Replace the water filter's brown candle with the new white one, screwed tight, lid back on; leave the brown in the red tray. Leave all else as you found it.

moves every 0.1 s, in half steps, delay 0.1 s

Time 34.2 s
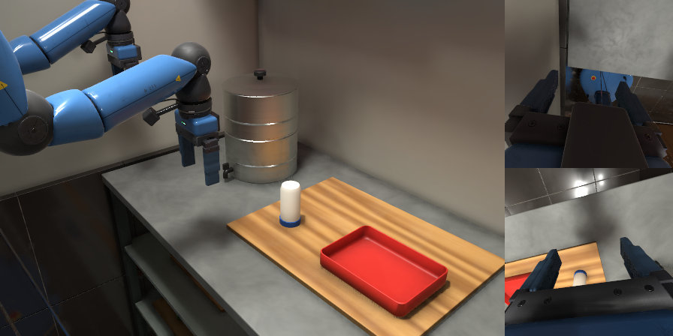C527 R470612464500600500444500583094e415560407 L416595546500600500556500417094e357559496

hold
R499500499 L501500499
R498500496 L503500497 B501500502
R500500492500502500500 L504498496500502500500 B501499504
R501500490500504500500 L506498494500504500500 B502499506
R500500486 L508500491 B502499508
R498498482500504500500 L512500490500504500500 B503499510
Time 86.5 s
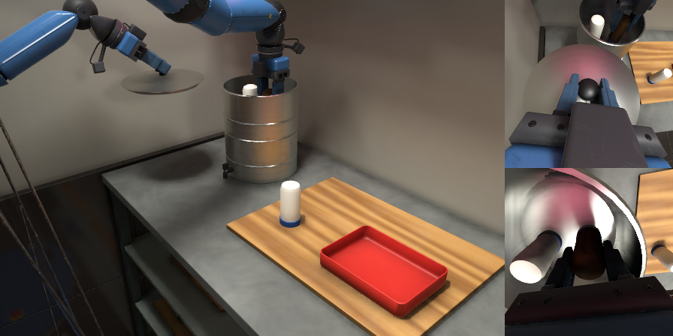C527 R510604545500600500565500424046e467526480 L444576540570564532541500409033e340563479

hold
R499496499500500500514
R499498499500500500511
hold
hold
hold
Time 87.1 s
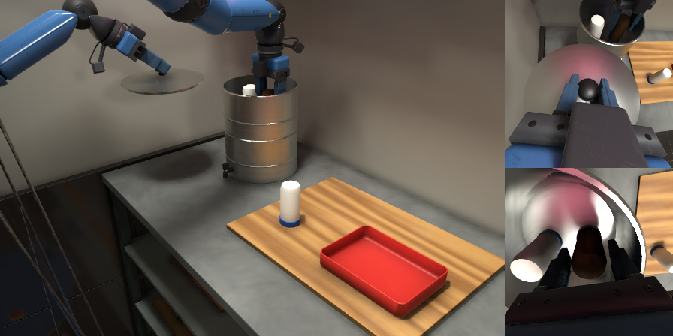C527 R510604545500600500566500425060e467526480 L444576540570564532541501409033e340563479

hold
hold
hold
hold
R499498499500544500500
R499498499500590500500
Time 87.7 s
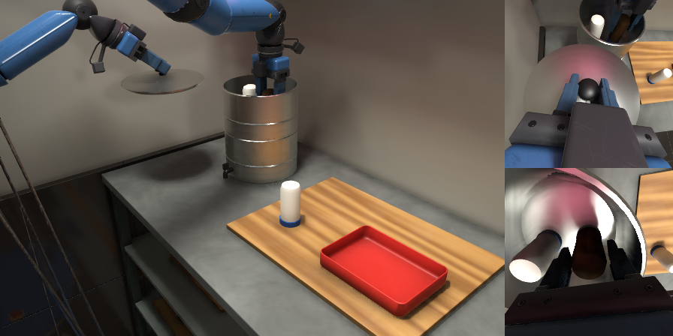C527 R510604545500600500566500425057e467526480 L444576540570564532541500409033e340563479

R500500500500606500500
R500500500500606500500
R500498500500606500500
R499498499500606500500
R499498499500606500500
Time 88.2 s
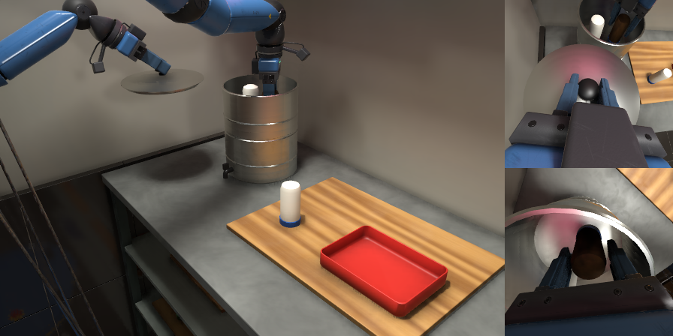C527 R510604545500600500478500403057e467526480 L444576540570564532541500409033e340563479

R500500500500606500500
R500498500500606500500
R500498500499606501500
R499500499499606501500
R500498500500608500500
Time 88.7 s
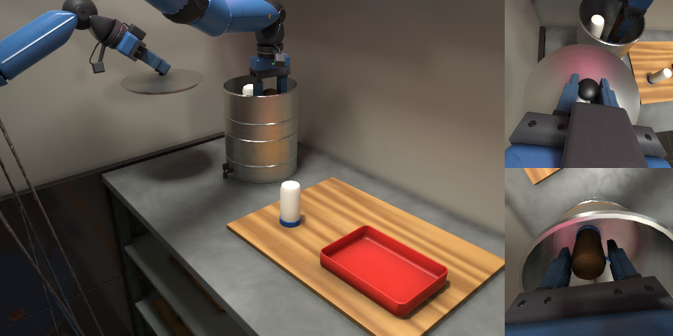C527 R510604545500600500405500467057e467526480 L444576540570564532541500409033e340563479

R499500499500606500500
R499498499500606500500
R499498499500606500500
R500498500500606500500
R500500500500606500500
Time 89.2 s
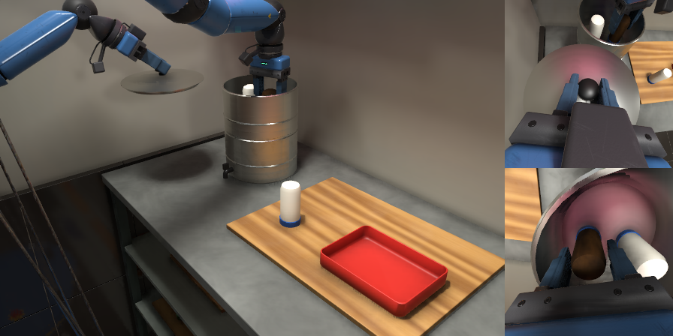C527 R510604545500600500423500563057e467526480 L444576540570564532541500409033e340563479

R500500500500606500500
R500500500500606500500
R500498500500606500500
R499498499500606500500
R499498499500606500500
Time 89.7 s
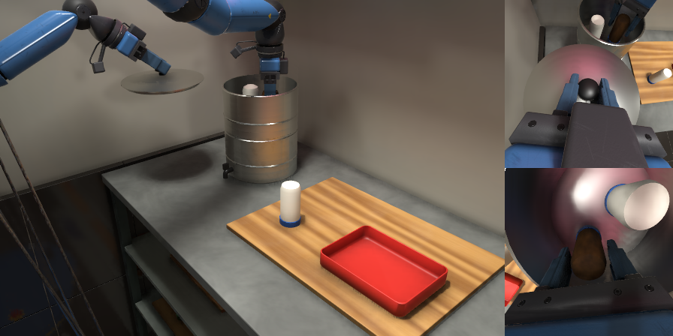C527 R510604545500600500513500599057e467526480 L444576540570564532541500409033e340563479

R500500500500606500500
R500498500500606500500
R500498500500606500500
R500500497500606500500
R499500499500606500500
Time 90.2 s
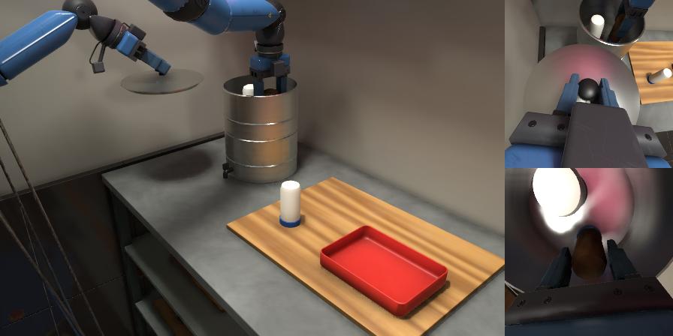C527 R510604545500600500591500541057e467525481 L444576540570564532541500409033e340563479

R499500499500600500500
R500498500500562500500
hold
hold
hold
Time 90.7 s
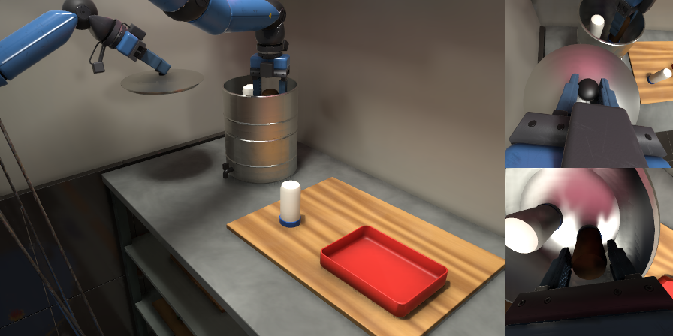C527 R510604545499600500597500474057e467525480 L444576540570564532541500409033e340563479

R499498499499500499460
R499498499499500499460
R500500500500500500460
R500500500
R500498500500500500460
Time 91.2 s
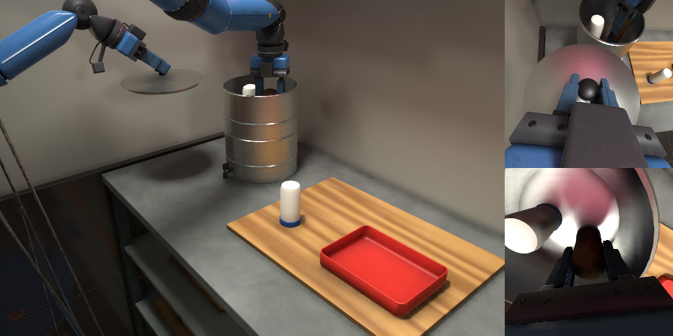C527 R510604545500600499597500474046e467525481 L444576540570564532541500409033e340563479

R500498500500500500490
R499498499500500500490
R500498500500500500490
hold
hold
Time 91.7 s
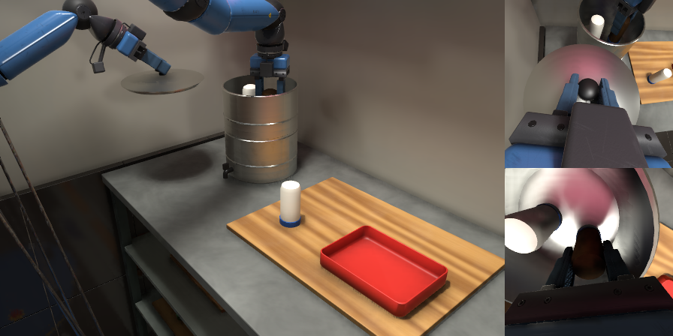C527 R510604545500600499597500474045e467525481 L444576540570564532541500409033e340563479

hold
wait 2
R499498499500458500500
R499498499501416501500
R499498499501402501500
R499498499501400501500
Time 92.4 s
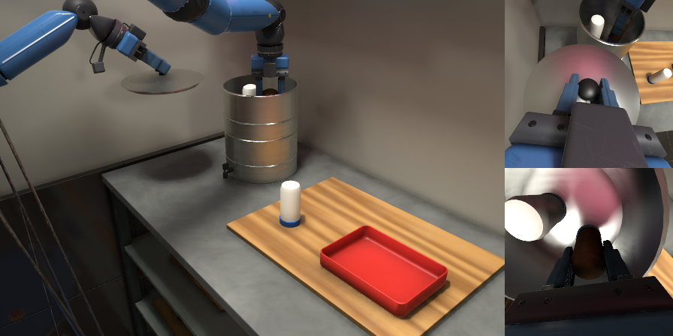C527 R510604545500600499600500505045e467526480 L444576540570564532541500409033e340563479

R500498500501400501500
R500498500501402501500
R499498499500402500500
R499498499500400500500
R499498499500400500500
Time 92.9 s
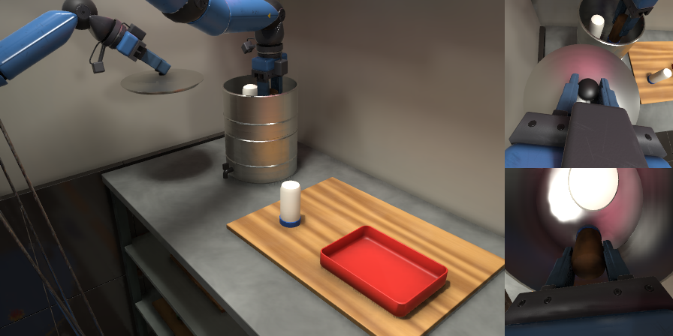C527 R510604545501600500554500584045e467526480 L444576540570564532541500409033e340563479

R499498499500400500500
R499498499499402501500
R499498499499402501500
R499498499500400500500
R499496499499400501500
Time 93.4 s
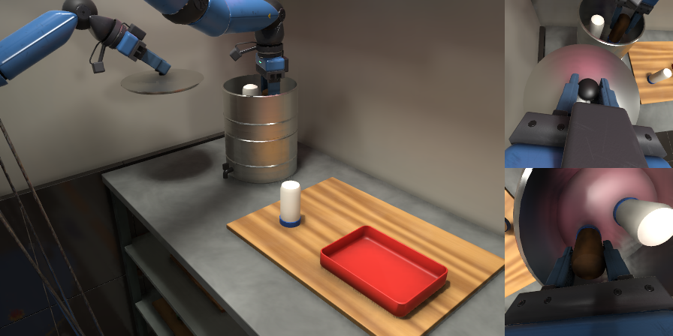C527 R510604545501600500463500593045e467527480 L444576540570564532541500409033e340563479

R499496499500402500500
R499496499500402500500
R499498499500400500500
R499496499500400500500
R500496500500400500500
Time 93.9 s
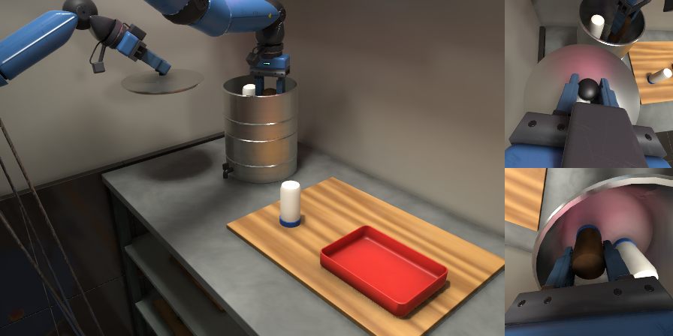C527 R510604545500600500403500524045e467527480 L444576540570564532541500409033e340563479

R500496500500402500500
R500496500500402500500
R499498499500400500500
R499496499500400500500
R499496499501402499500
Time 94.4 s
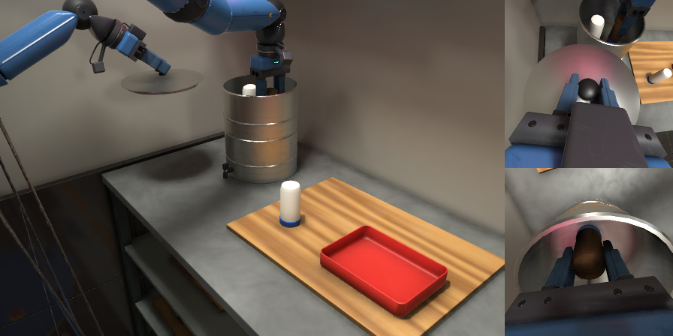C527 R510603545499600500424499435045e467526480 L444576540570564532541500409033e340563479

R500498500501402499500
R501498499500402500500
R500496500500400500500
R499498499500400500500
R499498499500402500500
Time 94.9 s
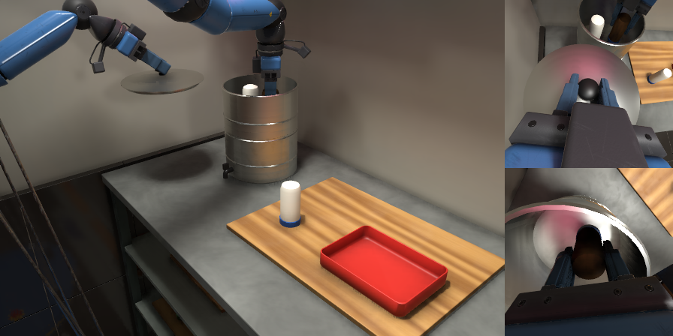C527 R510603545499600500509500400045e467526480 L444576540570564532541500409033e340563479

R499498499500408500500
R499498499501442499500
hold
R500498500500498500500
hold
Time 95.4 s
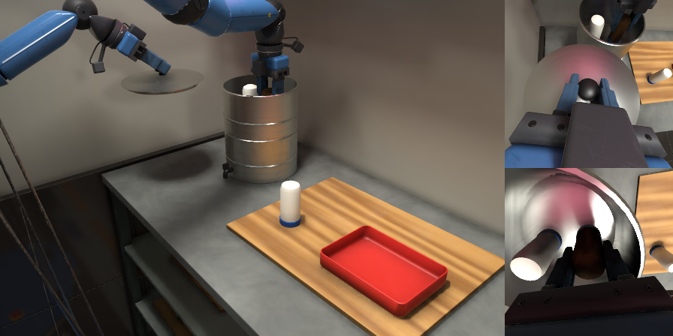C527 R510603545500600500566500425045e467527480 L444576540570564532541500409033e340563479

R500496500
hold
hold
R499494499
R499492499
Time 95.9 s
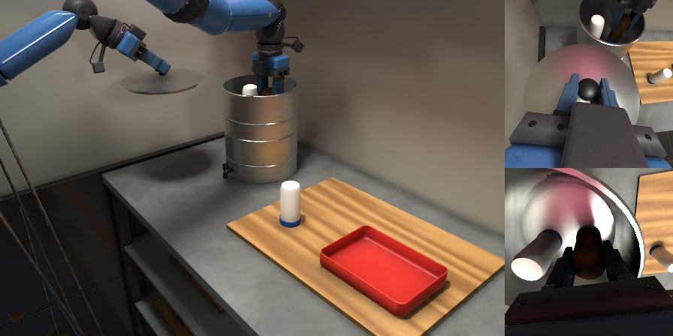C527 R510603545500600500566500425045e467526480 L444576540570564532541500409033e340563479

R500492500
R500492500
hold
R499496499
R499496499
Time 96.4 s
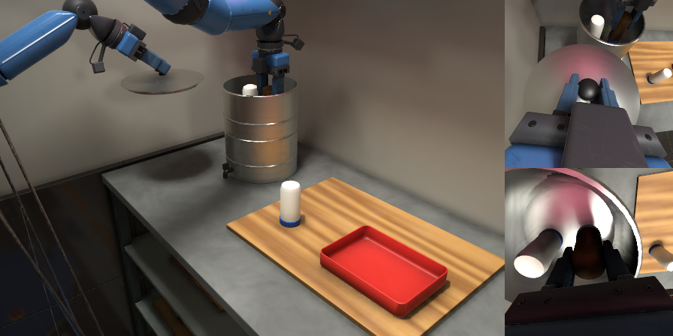C527 R510602545500600500566500425045e467527480 L444576540570564532541500409033e340563479

hold
R500494500
R500486500
R499474499
R499460499
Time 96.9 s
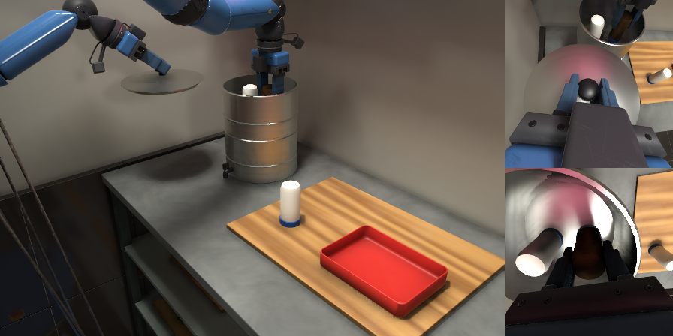C527 R510600545500600500566500425045e466527479 L444576540570564532541500409033e340563479

R499448499
R499440499
R499438499
R499438499
R499438499
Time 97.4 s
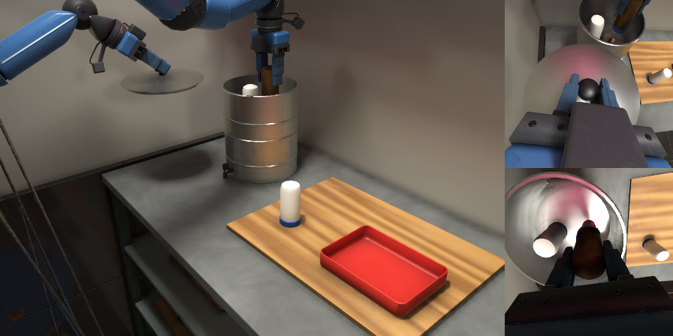C527 R510587545500600500566500425045e466529478 L444576540570564532541500409033e340563479

R499440499
R500444500
R500456500
R500468497
R500484497
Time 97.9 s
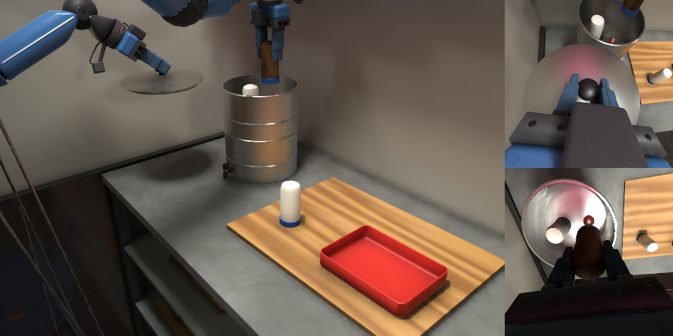C527 R510572545500600500566500425045e466527479 L444576540570564532541500409033e340563479

R499494499
hold
hold
R512498487500504500500
R526498472500508500500
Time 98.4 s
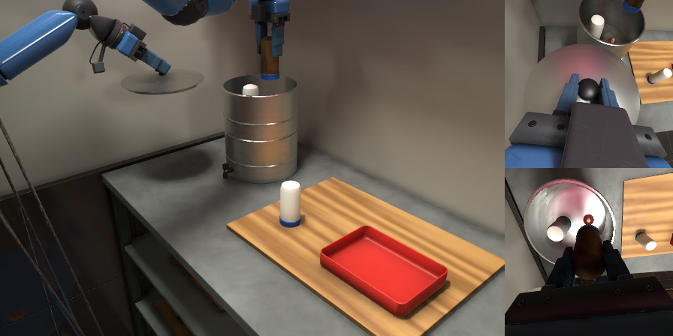C527 R510570544500600500566500425045e466527479 L444576540570564532541500409033e340563479

R539498457500512500500
R548498446500514500500
R555498439500516500500
R558500436500518500500
R556504435500518500500
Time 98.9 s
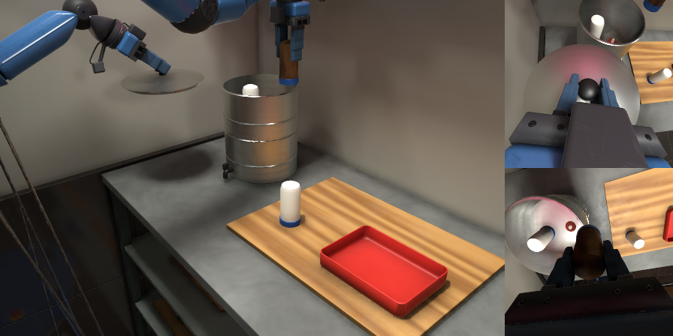C527 R523570531500600500555500417045e471530473 L444576540570564532541500409033e340563479

R552508434500518500500
R545512430500518500500
R539518427499518499500
R533524424499516499500
R529528423500516500500
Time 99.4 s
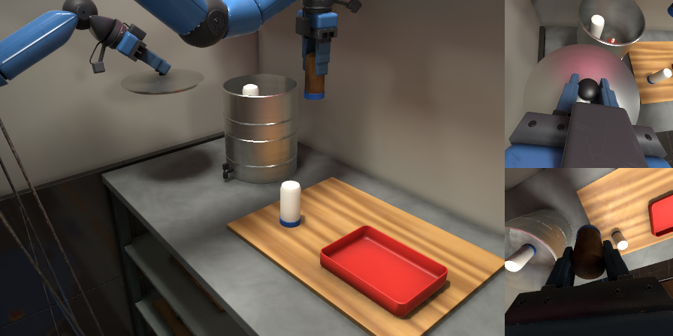C527 R536574512500600500540500408045e477534463 L444576540570564532541500409033e340563479

R529530423500516500500
R529532423500516500500
R529532423500518500500
R526532423500518500500
R526532423499516499500
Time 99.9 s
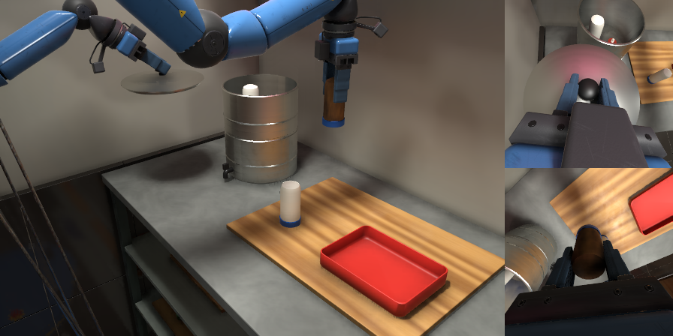C527 R544583491499600500525500403045e477540451 L444576540570564532541500409033e340563479

R528532422499516499500
R525534422500516500500
R519534422500516500500
R515534423500518500500
R512538420500518500500
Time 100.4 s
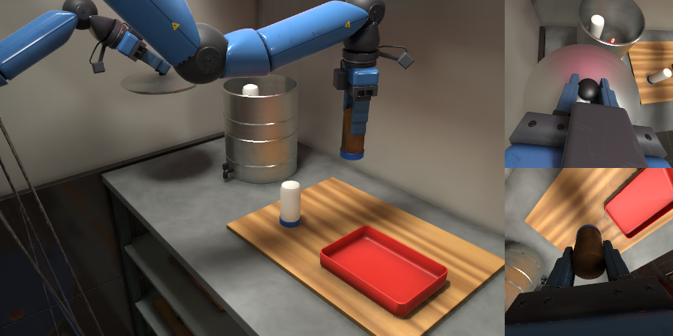C527 R551593469499600500509500400045e478544441 L444576540570564532541500409033e340563479

R509538421499516499500
R507538421499516499500
R507536421500518500500
R505538422500518500500
R505540428500518500500
